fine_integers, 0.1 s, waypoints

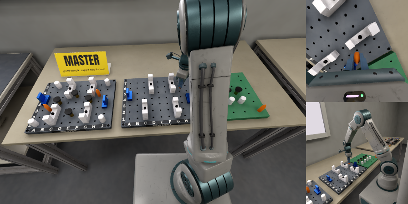R 516 -10 82, 0 0 -100, 89 -45 0, 17. Base. Head -1 54. Camera -4 149 645, 58 -1 -81, -1 -100 0
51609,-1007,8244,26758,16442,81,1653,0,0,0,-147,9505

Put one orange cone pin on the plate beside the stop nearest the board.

51689,-972,6658,26755,16388,28,45,-7,7,-6,-167,9491
